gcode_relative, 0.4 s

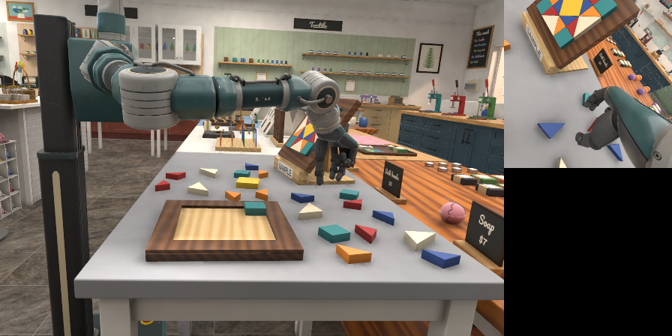R 572 -380 65, 0 1 -100, 82 57 0, 53, tips 14 12 125, 23 80 125, 7 81 125, -10 40 66, -22 39 59. Base. Camera 205 -1135 261, 23 95 -22, 97 -22 5

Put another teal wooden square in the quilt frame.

G91 G1 X69.3 Y29.0 Z-20.8 A0.1 B0.3 C14.8 S53.6
